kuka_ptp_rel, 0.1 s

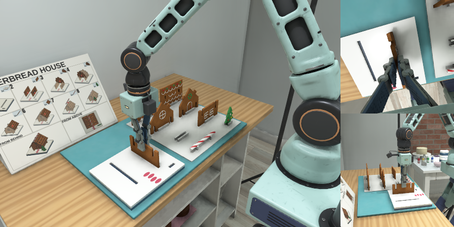R joints -2 27 23 111 -15 44 34, 455 161 89, 1 0 -100, 0 -100 0, 6. Torso joints 374. Base. Camera -48 572 579, 59 -63 -51, -74 -68 -2

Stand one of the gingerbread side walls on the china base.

GRIP(27.1)
